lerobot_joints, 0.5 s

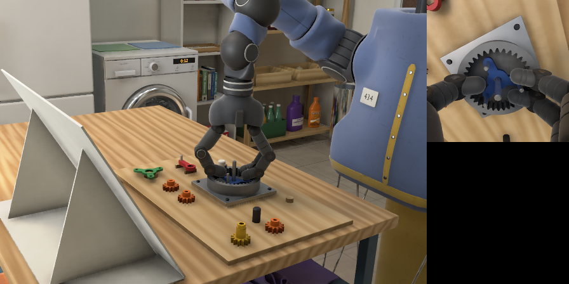R joints 125 17 -112 115 -66 26 34, 637 39 40, 1 0 -100, -89 45 0, 30, tips 0 -27 158, 15 25 160, -15 25 160. Torso joints 479. Camera 1212 891 450, -50 -81 -31, -86 51 3
{"j1.pos": 125.1, "j2.pos": 16.9, "j3.pos": -111.7, "j4.pos": 114.5, "j5.pos": -66.1, "j6.pos": 25.5, "j7.pos": 33.7, "grip.pos": 19, "thumb_x.pos": 0.0, "thumb_y.pos": -27.4, "thumb_z.pos": 158.3, "index_x.pos": 15.2, "index_y.pos": 24.6, "index_z.pos": 159.5, "middle_x.pos": -15.2, "middle_y.pos": 24.6, "middle_z.pos": 159.7, "t1.pos": 479.3}

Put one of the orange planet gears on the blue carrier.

{"j1.pos": 127.2, "j2.pos": 15.1, "j3.pos": -109.4, "j4.pos": 111.2, "j5.pos": -68.2, "j6.pos": 29.5, "j7.pos": 33.3, "grip.pos": 26, "thumb_x.pos": 0.0, "thumb_y.pos": -31.9, "thumb_z.pos": 158.3, "index_x.pos": 15.2, "index_y.pos": 29.9, "index_z.pos": 159.5, "middle_x.pos": -15.2, "middle_y.pos": 29.9, "middle_z.pos": 159.7, "t1.pos": 479.2}
